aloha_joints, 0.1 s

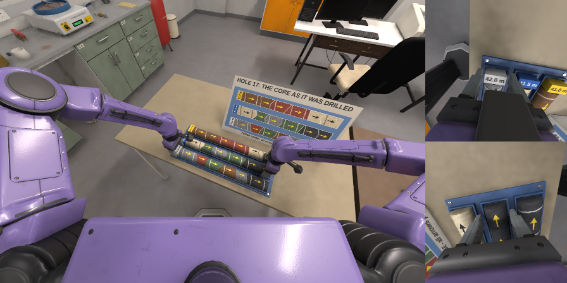R joints 110 64 37 128 -88 -67 17, 357 -258 43, 0 0 -100, -92 40 0, 58. L joints 116 24 29 104 -59 -45 136, 466 184 44, 0 0 -100, 92 -39 0, 58. Torso joints 847. Base. Head 0 59. Camera 119 0 697, 51 0 -86, 0 -100 0
[2.023, 0.423, 0.505, 1.822, -1.021, -0.792, 2.374, 0.62, 1.915, 1.110, 0.648, 2.240, -1.537, -1.176, 0.302, 0.62, 0.847, 0.000, 0.000, 0.000, 0.002, 1.029]

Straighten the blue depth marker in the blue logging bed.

[2.088, 0.443, 0.524, 1.842, -0.954, -0.856, 2.358, 0.62, 2.033, 1.186, 0.636, 2.296, -1.436, -1.277, 0.276, 0.62, 0.846, 0.000, 0.000, 0.000, 0.002, 1.029]
